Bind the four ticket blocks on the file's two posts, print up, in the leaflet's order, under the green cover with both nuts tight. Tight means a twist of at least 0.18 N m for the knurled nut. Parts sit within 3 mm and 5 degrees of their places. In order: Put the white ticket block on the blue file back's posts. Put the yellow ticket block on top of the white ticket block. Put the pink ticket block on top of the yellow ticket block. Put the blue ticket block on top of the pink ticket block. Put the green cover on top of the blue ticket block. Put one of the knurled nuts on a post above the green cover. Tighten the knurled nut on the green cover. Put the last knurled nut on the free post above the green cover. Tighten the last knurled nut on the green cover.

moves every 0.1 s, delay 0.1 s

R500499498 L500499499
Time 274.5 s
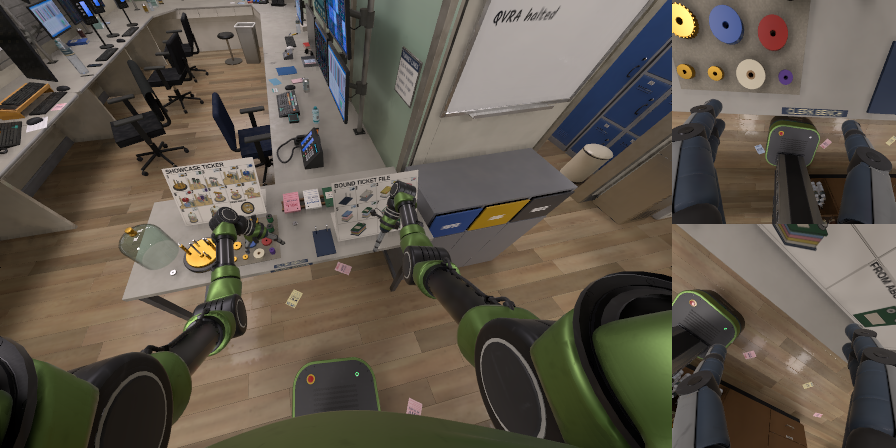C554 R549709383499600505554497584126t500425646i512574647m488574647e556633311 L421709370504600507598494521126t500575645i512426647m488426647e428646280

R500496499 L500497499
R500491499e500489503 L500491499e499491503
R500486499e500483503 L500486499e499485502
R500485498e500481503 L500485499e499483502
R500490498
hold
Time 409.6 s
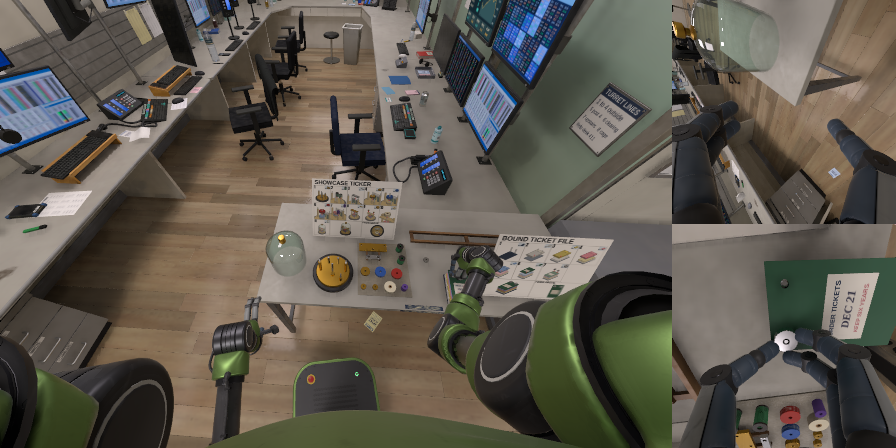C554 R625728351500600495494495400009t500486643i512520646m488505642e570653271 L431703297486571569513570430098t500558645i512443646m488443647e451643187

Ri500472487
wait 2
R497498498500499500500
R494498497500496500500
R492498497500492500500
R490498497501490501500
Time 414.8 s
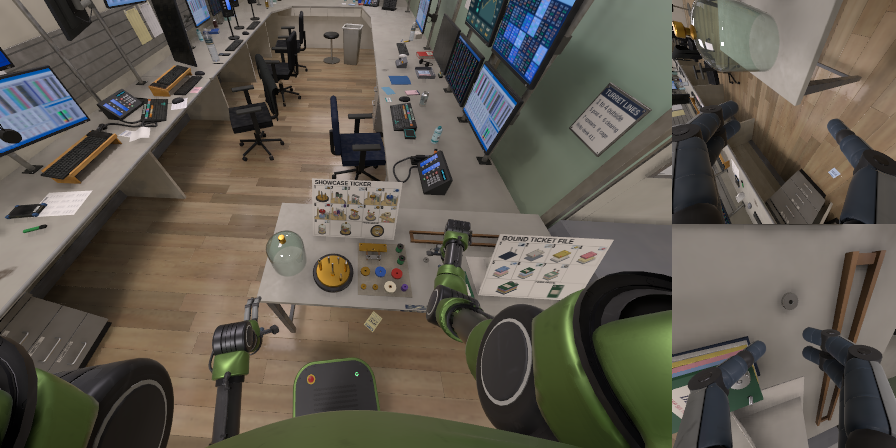C554 R613726364511595530494471595040t500471645i512529646m488528646e571647288 L431703297486571569514570430098t500558645i512443646m488443647e451643187

R495503508490442491500
R495503509490442491500
R495504508490442492500
R495505509491442493500
R495505508491442495500
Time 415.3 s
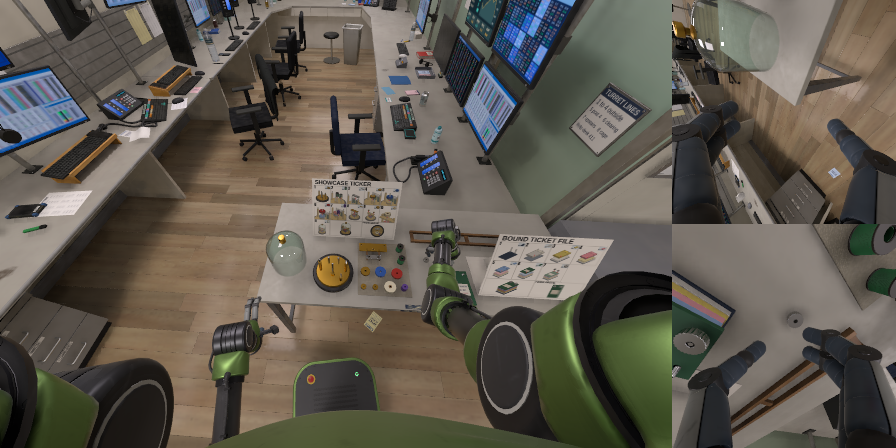C554 R611728368502597523427486567040t500471645i512529646m488528646e567647289 L431703297486571569514570430098t500558645i512443646m488443647e451643187

R495504509491441496500
R495504509491441496500
R495504509492441497500
R494505509492443497500
R495504507494452498500
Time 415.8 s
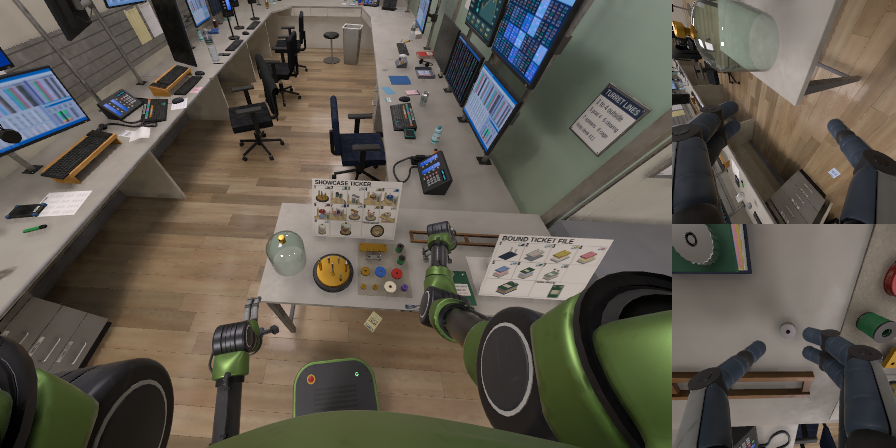C554 R608730372495600506402496483040t500471645i512529646m488528646e566648288 L431703297486571569514570430098t500558645i512443646m488443647e451643187

R497503506496463498500
R498501503498477499500
R499500501
hold
hold
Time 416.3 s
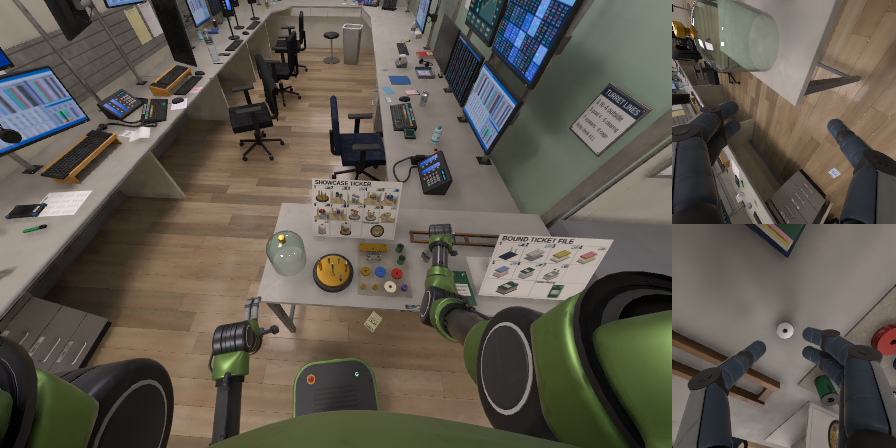C554 R607732374497600497422495438040t500471645i512529646m488528646e567648288 L431703297486571569514570430098t500558645i512443646m488443647e451643187

hold
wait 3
R499500499
hold
hold
hold
